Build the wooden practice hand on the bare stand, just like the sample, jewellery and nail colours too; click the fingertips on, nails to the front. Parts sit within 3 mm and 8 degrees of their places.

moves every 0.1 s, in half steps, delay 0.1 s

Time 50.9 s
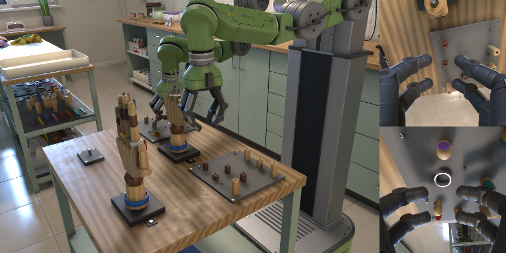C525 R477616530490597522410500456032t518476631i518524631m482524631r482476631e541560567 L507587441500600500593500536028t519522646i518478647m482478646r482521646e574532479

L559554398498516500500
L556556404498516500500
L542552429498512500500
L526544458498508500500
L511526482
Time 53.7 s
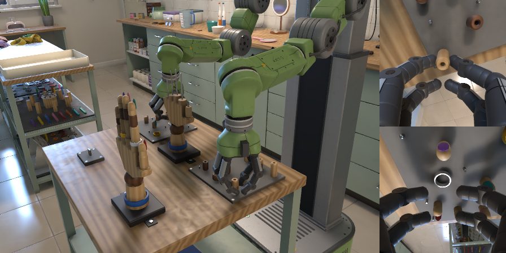C525 R477616530490597522410500456032t518476631i518524631m482524631r482476631e541559568 L523614412500600500598500519013t518514646i518485646m482491644r482510644e578541466

L483430531
L470414553
L462406567
L459406573
L459406575
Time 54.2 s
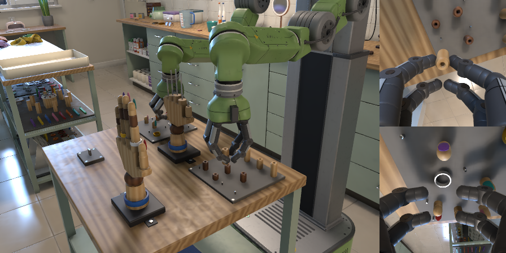C525 R477616530489597522410500456032t518476631i518524631m482524631r482476631e541559568 L517595422499600500598501519013t518514646i518485646m482492644r482509644e578536472

L457408575
L457408575
L457406573e469450519
L457406573
L457406575
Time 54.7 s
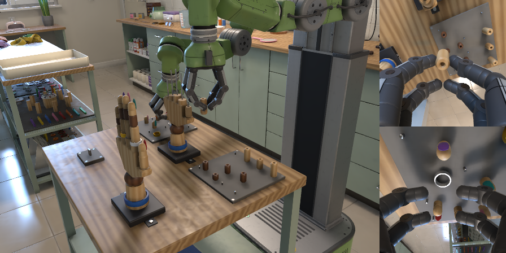C525 R477616530490597522410500456032t518476631i518524631m482524631r482476631e541559567 L506570442499600499598501519013t518514646i518485646m482492644r482509644e572525479

L459406575
L460410571
L468428556
L480450540
L491474520
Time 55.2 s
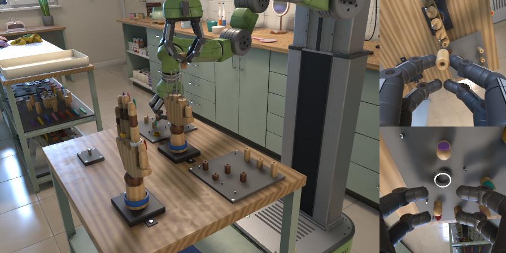C525 R477616530490597522410500456032t518476631i518524631m482524631r482476631e541559567 L495547461500600500598501519013t518514646i518485646m482492644r482509644e565507485

hold
hold
hold
hold
hold
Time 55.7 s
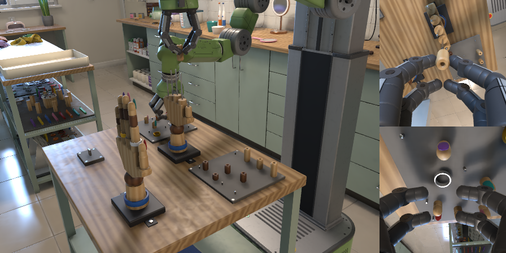C525 R477616530490597522410500456032t518476631i518524631m482524631r482476631e541559568 L493543463500600500598500519013t518514646i518485646m482492644r482509644e564504485

hold
L504500501i499506498
Li499506498
Li499506498
Li499506498
Li499506498
L502508500i499506498
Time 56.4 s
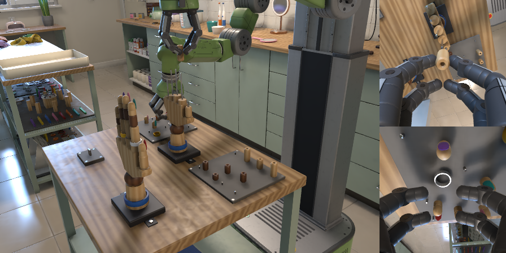C525 R477616530490597522410500456032t518476631i518524631m482524631r482476631e541559568 L493544463500600500598500519013t518514646i518485646m482492644r482509644e564504485

L502528500500500502500i498506498
L502540500501500504500i498506498
L504540499501500504500i498506498
L502540502i498506498
L502546502500500502500i498506498
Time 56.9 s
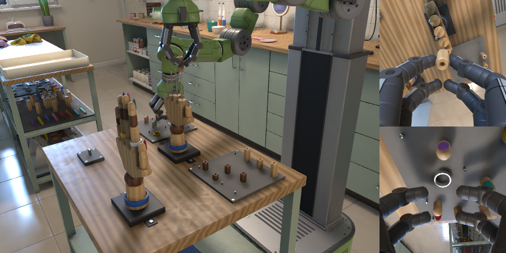C525 R477616530490597522410500456032t518476631i518524631m482524631r482476631e541559568 L493552463497600501598502519013t518514646i518485646m482492644r482509644e565510486

L502554502i498506498
L502564502i498506498
R502508500 L502562502t500497499i499503499
R500524502 L504548501t500501500i500501500
R500530502t500505500i500495500m500495500r500505500 L504528499i500499500m500499500r500501500
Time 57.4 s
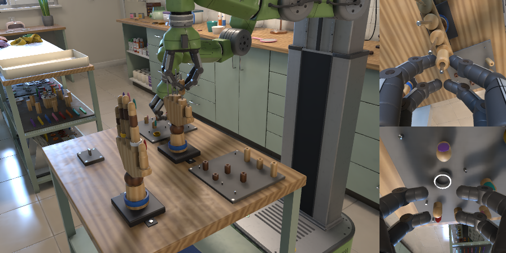C525 R477618530490597522410500456032t518476631i518524631m482524631r482476631e541559568 L493568463497600501598503519013t518514647i518485646m482492644r482509644e567520486

R500528502 L502512500t500502500i500498500m500498500r500502500
R502518500t500505500i500495500m500495500r500505500 Lt500502500i500497500m500497500r500503500
R502508502i500495500m500495500r500505500 L502498502t500503500i500497500m500496500r500504500
Rt500502500i500495500m500495500r500505500 Lt500506500i500495500m500491501r500508501
Rt500499499i500498499m500498498r500502498 Lm500490502r500508502
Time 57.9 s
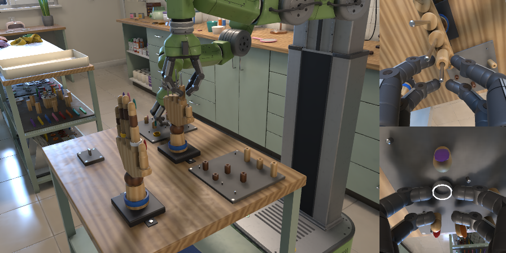C525 R476623530489597522410500456021t518481630i518518630m482518631r482483631e541560567 L493571463497600501598503519020t518518647i518482647m482489644r482513644e568522486

Ri500497498m500498498r500502498 Lr500507502
Rt500502499i500495498m500497498r500503498 Lm500495501r500505501
Ri500496499 L502484502m500497501r500503501
L502462502
R502486500r500501500 L508436497500502500500
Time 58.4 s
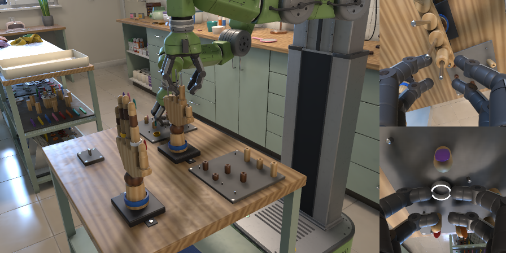C525 R476623530490597522410500456020t518481630i518517630m482513629r482487629e541560568 L493568463497600501598503519028t518522647i518478647m482479646r482521646e568522486

R504466497m500499500 L517416491500508500500
R505436481500498502500m500500501r500500501 L533440481500524500500
R512410460i500497499 L554498467500548498500
R515392441502496500500 L567546459500562498500
R516388431502494500500 L572568456500564498500
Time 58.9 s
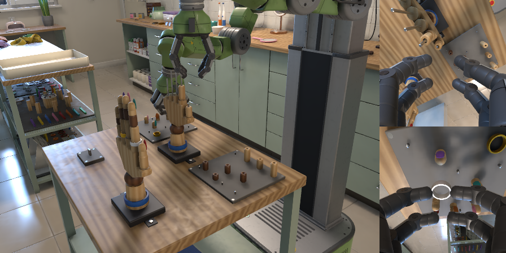C525 R478607524488597521411499455020t518481630i518517630m482513629r482487629e540558565 L502558458497600501600503493028t518522647i518478647m482479647r482522647e571516485

R515390427500496500500 L574574456500564498500
R517390429500496498500 L574574458500564498500
R518390430500496498500t500504499i500495499m500498499r500502499 L575574460498564498500
R516390431500496500500 L573572462498564498500
R516390431500494500500r500501500 L575572464498564498500
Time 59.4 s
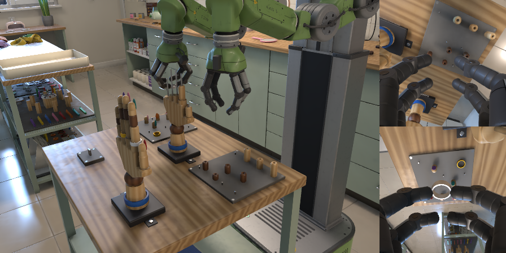C525 R482577504488597521413500451019t518482630i518517631m482512629r482488629e535541552 L522579445499600502578502437028t518522647i518478647m482479647r482522647e585534484

R517392429 L577572464498564498500
R521414416500494498500 L576574466498562500500
R525446399500494498500e491412429 L574574466498560500500
R523480401500494500500e493442430 L560568472498548500500e519528507
R518506422 L538554484498534500500
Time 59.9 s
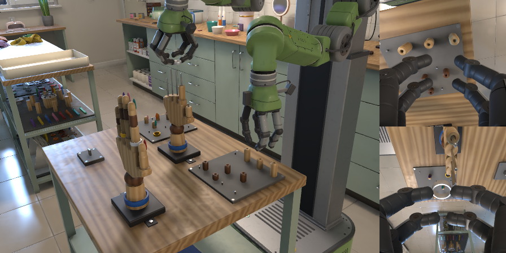C525 R487555480487597521416501446019t518482631i518517631m482511629r482488629e532513535 L542600435500600501531501405028t518522647i518478647m482479647r482522647e597549486

R511516456 L519534495496520501500
R504510487496498501500 Le500522500
hold
hold
L500498502
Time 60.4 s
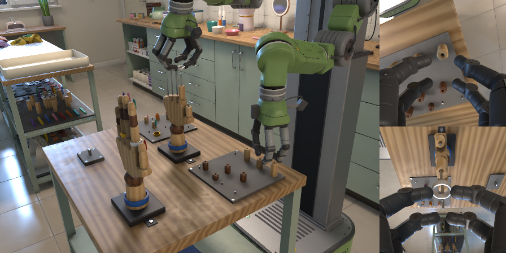C525 R489557471486597520417500444019t518482631i518517631m482511629r482488629e531511527 L546606434500600500519500402028t518522647i518478647m482479647r482522647e600553488

hold
hold
R500500502 L500500500
hold
hold
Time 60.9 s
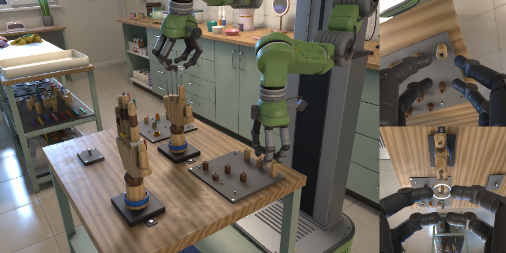C525 R489558471486597520417500444019t518482631i518517631m482511629r482488629e531512527 L546606433500600500519500402028t518522647i518478647m482479647r482522647e600553488

hold
R503510506
R503524506500500502500
R501538506
R501546504
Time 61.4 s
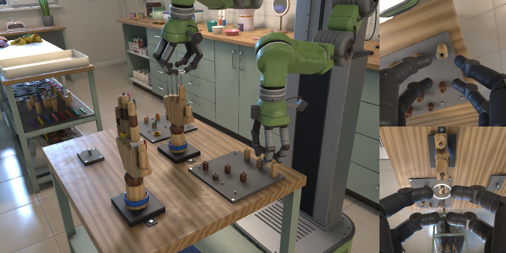C525 R489561471486597520417499444019t518482631i518517631m482511629r482488629e532514527 L546606433500600500519500402028t518522647i518478647m482479647r482522647e600553488

R501560504
R501566504t500502500i500496498 L499502504
R501556504t500501500i500498499 L499518504
R501538504t500499500i500501500m500501500r500499500 L499534506t500497500i500503500m500503500r500497500
R500518502t500499499i500502500m500502500r500498500 L499536506t500495500i500505500m500505500r500495500
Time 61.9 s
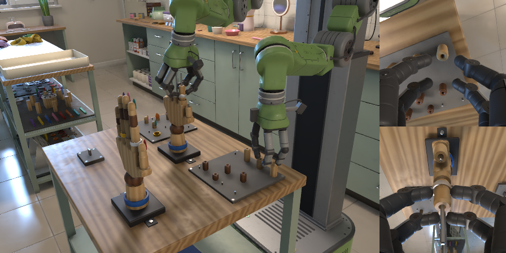C525 R489577472486597521417499445020t518481631i518517631m482511629r482488629e532524528 L545609434500600500519500402028t518522647i518478647m482479647r482522647e600553488

Rt500498499i500502500m500503500r500497500 L501528504500500500500t500495500i500505500m500505500r500495500
Rt500497500i500503500m500503500r500497500 L500514502t500495500i500505500m500505500r500495500
Rt500495500i500505500m500508501r500492501 L500502502500500500500t500495500i500505500m500505500r500495500
Ri500505500m500509501r500491501 Lt500499500i500501500m500501500r500499500
R501498504t500498500 Lt500496499i500506498m500506498r500494498
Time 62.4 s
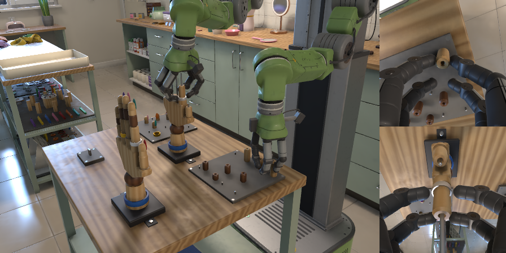C525 R489579471486597520417499444029t518477631i518522631m482517629r482482630e532526528 L545614434500600501519500402015t518515647i518484647m482486647r482515647e600555488

Ri500502499m500505501 Lt500496498i500507497
R501494504r500498500 Lt500495498m500506498r500494498
R501472504 Lt500495498
R501444504 L501496504
R498412510e496444501 L499478504e498502498
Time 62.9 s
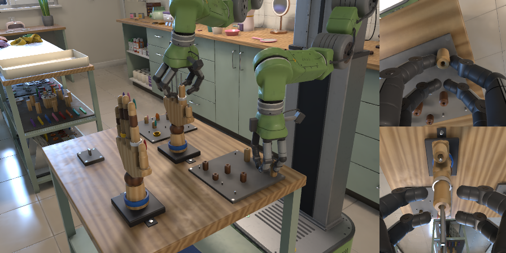C525 R489575472485597520417499444033t518476631i518524630m482524630r482477630e532525528 L545614434500600501519500402013t518514646i518485646m482492645r482509645e600555488

R495394519500496500500e497428509 L491456507500504500500e495504497
R491408536497470496500 L471430521500516500500
R488436550495444495500 L451412534500530500500
R483466559495430493500 L438404542500538500500
R481490564497426492500 L432402547500540500500
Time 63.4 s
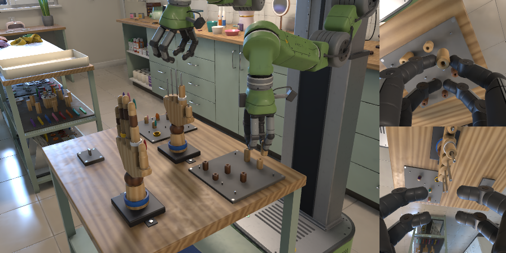C525 R487553479483598512436498423033t518476631i518524630m482524630r482476630e533513535 L537598439500600500504500400013t518514646i518485646m482492645r482508645e597552487

R478518568499426492500 L430404547502540500500
R476540570499426492500 L430406545502540500500
R477556572501426492500 L430406543500542500500
R477564572501426492500 L432404545500542500500
R478566568503428491500 L434404547502540500500
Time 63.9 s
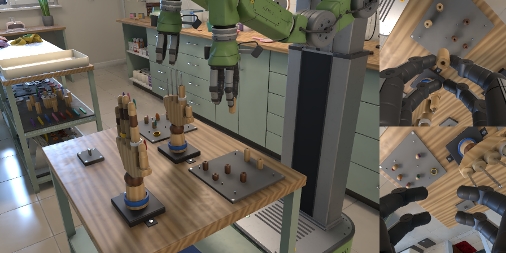C525 R481562498487599499502499400033t518476631i518524630m482524630r482476630e536521554 L518572451500600500465500406013t518514646i518485646m482492645r482508645e583538485

R480566566505428491500 L434404547502540500500
R481564562505426493500 L432410547500540500500
R481564562505426493500e496530525 L431416551500542502500
R479564562505426493500 L426432560502542502500
R481560560505430495500 L423450567502542500500
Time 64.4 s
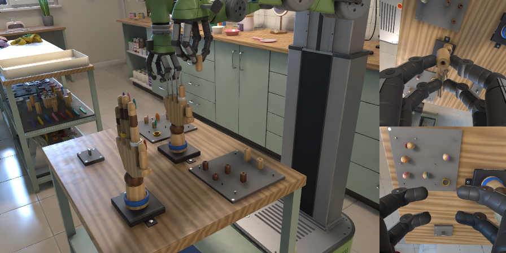C525 R475580515497600497566500425033t518476631i518524630m482524630r482476630e536529564 L498547465500600500431500427013t518514646i518485646m482492645r482508645e569514486

R487548547506444497500 L438470560500534500500
R491532532504460499500 L458488545500522502500
R498514516502480500500 L481498523500512502500
R503502504502494502500
R504498499
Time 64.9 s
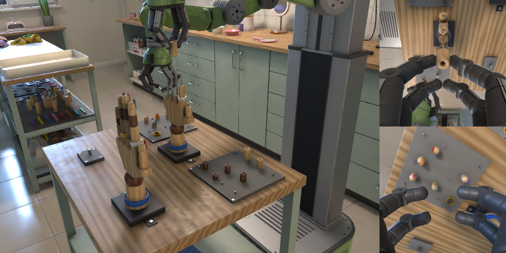C525 R471590525501600500590499456033t518476631i518524630m482524630r482476630e536531568 L485542477501600500416501445013t518514646i518485646m482492645r482508645e556506490

L506498497500498502500
hold
hold
hold
hold
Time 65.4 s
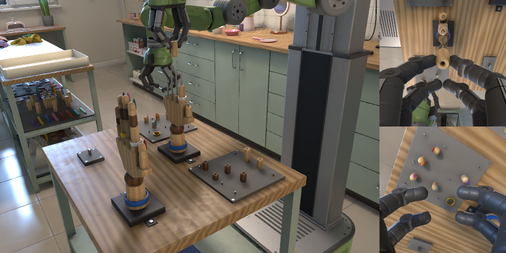C525 R472590524500600500590500456033t518476631i518524630m482524630r482476630e536531568 L486542476500600500417500444013t518514646i518485646m482492645r482508645e557506490

L504500501
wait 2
L504498499
hold
L504510499
L504528499502500500500
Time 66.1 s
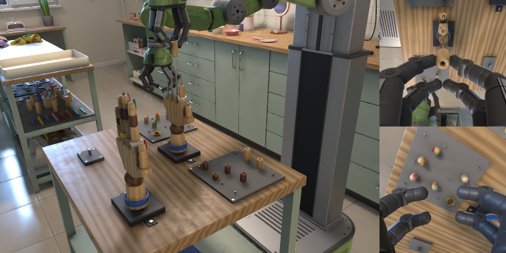C525 R472590524500600500590500456033t518476631i518524630m482524630r482476630e536531568 L486542476500600500417500444013t518514646i518485646m482492645r482508645e557507490

L502538500e502524498
L502536500e504516497
L504538499e506516499
L504546499e508520499
L502554502
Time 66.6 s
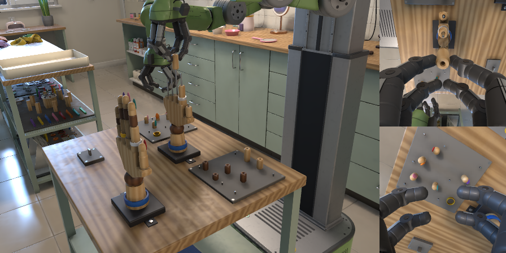C525 R472590524500600500590500456033t518476631i518524630m482524630r482476630e536531568 L486551476501600501417501444013t518514646i518485646m482492645r482508645e558512490

L502564502
L502562500t500497499i500503499
L504548499t501500500i500501500
L502526502t500501500i500499500m500499500r500501500
L502510502t500502500i500498500m500498500r500502500
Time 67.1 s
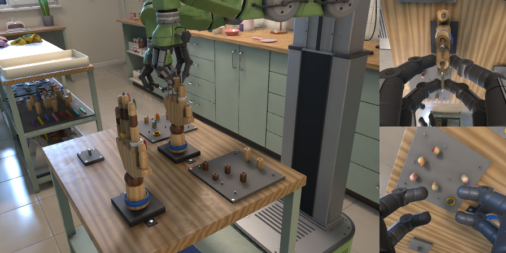C525 R472590524500600500590500456033t518476631i518524630m482524630r482476630e536531568 L486567476501600501417501444014t519515647i518485646m482492645r482508645e560521490

Lt500502500i500498500m500497500r500503500
Lt500503500i500497500m500496500r500504500
Lt500505500i500495500m500490501r500509501
Lm500490502r500510502
Lt500503500m500492502
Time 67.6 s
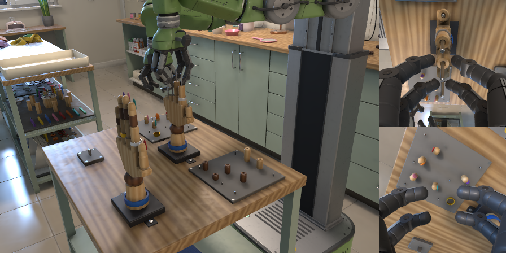C525 R472590524500600500590500456033t518476631i518524630m482524630r482476630e536531568 L486569476501600501417501444022t519519647i518481646m482487645r482513645e560522490

Lm500495501r500505501
L504484499
L504458499
L516432496502498500500
L537410488502494500500
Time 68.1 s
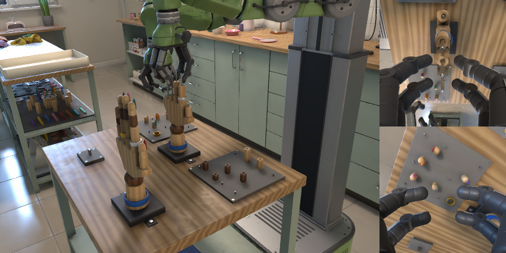C525 R472590524500600500590500456033t518476631i518524630m482524630r482476630e536531568 L486564476501600501417501444027t519522647i518478646m482478646r482521646e560520490

L561432478500488500500
L586488468498482500500
L592542466500480498500
L582578467500482498500
L571598473500484498500
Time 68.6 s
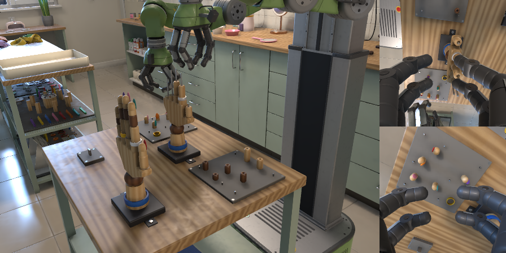C525 R472590524500600500590500456033t518476631i518524630m482524630r482476630e536531568 L503556470499600501424500435027t519522647i518478646m482478646r482522646e574517490

L565604476500484498500
L565604476500482498500
L567604475500482498500
L565602478498484500500
L563600478498486500500
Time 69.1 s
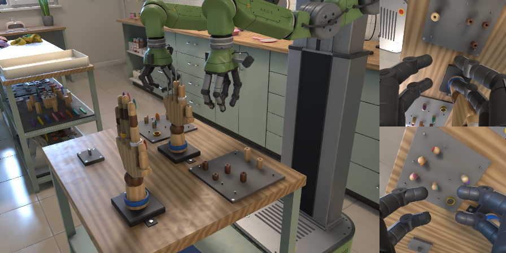C525 R472590524500600500590500456033t518476631i518524630m482524630r482476630e536531568 L521584462501600501436501423027t519522647i518478646m482478646r482522646e591535491

L552588482498488500500
L535568489498492500500
L517544495500496500500
L506518499500498500500
hold
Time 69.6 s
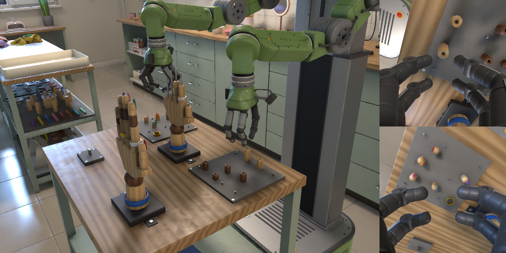C525 R472590524500600500590500456033t518476631i518524630m482524630r482476630e536531568 L532605458500600501444501417027t519522647i518478646m482478646r482522646e600545494

hold
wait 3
L500498502
hold
L500498500
hold
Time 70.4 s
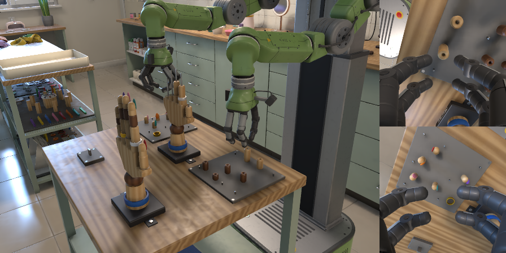C525 R472590524500600500590500456033t518476631i518524630m482524630r482476630e536531568 L532606458500600500444501417027t519522647i518478646m482478646r482522646e600545494

hold
L500520502
L498538502498498500500t500497500i500502500m500502500r500498500
L500540502t500495500i500505500m500505500r500495500
L500530502t500495500
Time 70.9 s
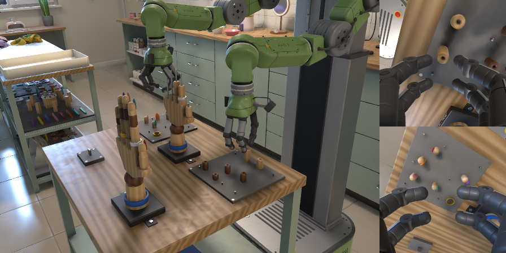C525 R472590524500600500590500456033t518476631i518524630m482524630r482476630e536531568 L532611458501600500445500417025t519520647i518479646m482479646r482521646e600546494

L502516502t500495500i500505500m500505500r500495500
L502504502t500495500i500505500m500505500r500495500
L502500502i500505500m500505500r500495500
Lt500497499i500504499m500503499r500497499
Lt500496498i500506497m500504498r500496498
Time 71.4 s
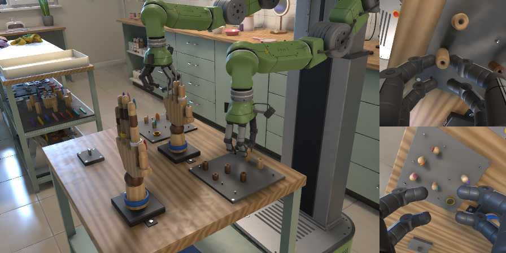C525 R472590524500600500590500456033t518476631i518524630m482524630r482476630e536531568 L532614458500600500445500417014t519514647i518485647m482486646r482513646e600548494

Lt500494498i500508497m500505498r500495498
hold
L502496500
L500476502
L493452505500502500500
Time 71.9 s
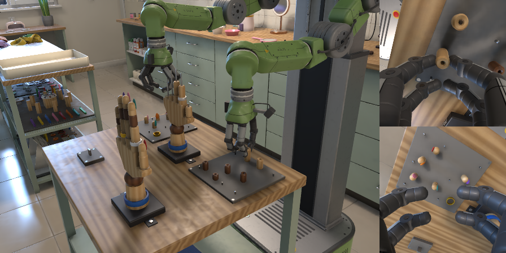C525 R472590524500600500590500456033t518476631i518524630m482524630r482476630e536531568 L532614458500600500445500417013t519514647i518485647m482491644r482508644e600548494

L476426512500508500500
L459404521500512500500
L447394526500514500500
L442394529502514500500
L440394530502516500500
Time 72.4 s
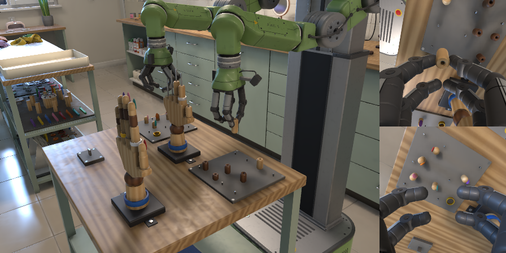C525 R472590524500600500590500456033t518476631i518524630m482524630r482476630e536531568 L522590463500600499437499422013t519514647i518485647m482492644r482508644e594540493

L440394530500516500500
L440394530500516500500
L442394529502516500500
L440394530502514500500
L434400532500514500500
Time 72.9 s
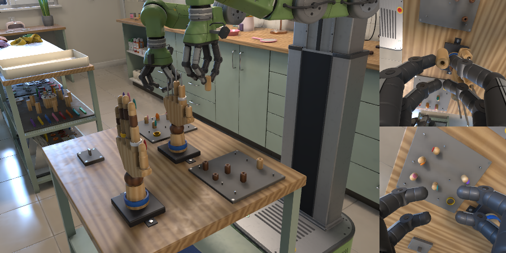C525 R472590524500600500590500456033t518476631i518524630m482524630r482476630e536531568 L505561471500600500426500433013t519514647i518485647m482492644r482508644e578523491

L425414538500516500500
L417432541500518502500
L427458536500514502500
L445482527500510502500
L474494514
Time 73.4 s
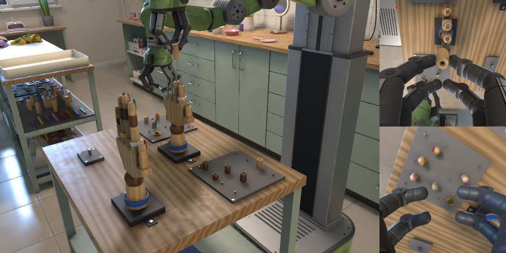C525 R471590524500600500590500456033t518476631i518524630m482524630r482476630e536531568 L484544481501600500417501444013t519514647i518485647m482492644r482508644e559504492

L496498503
hold
hold
hold
hold
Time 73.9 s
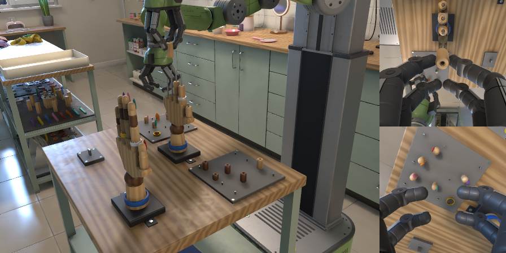C525 R472590524500600500590500456033t518476631i518524630m482524630r482476630e536531568 L482543482500600500417500445013t519514647i518485647m482492644r482508644e555503493

L502502500
L502502500
hold
L504498499
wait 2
L504518499
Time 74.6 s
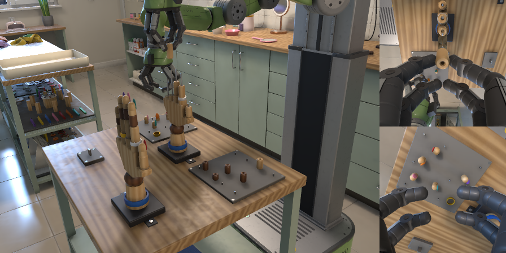C525 R472590524500600500590500456033t518476631i518524630m482524630r482476630e536531568 L482544481500600500417500444013t519514647i518485647m482492644r482508644e555504492

L504536499
L504540499500500502500
L502534500
L504540499
L504548499
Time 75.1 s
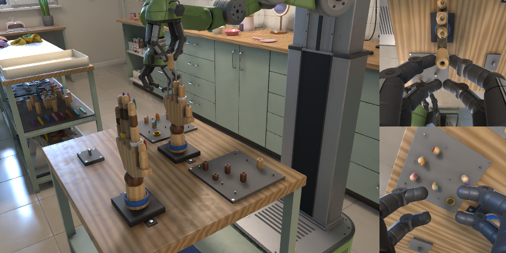C525 R472590524500600500590500456033t518476631i518524630m482524630r482476630e536531568 L482552481499600500417499444013t519514647i518485647m482492644r482508644e556510493

L504560499
L504564499t500496498i500506498
L504554499t500499500i500502500
L502536500t500501500i500499500m500499500r500501500
L502518502t500501500i500499500m500498500r500502500
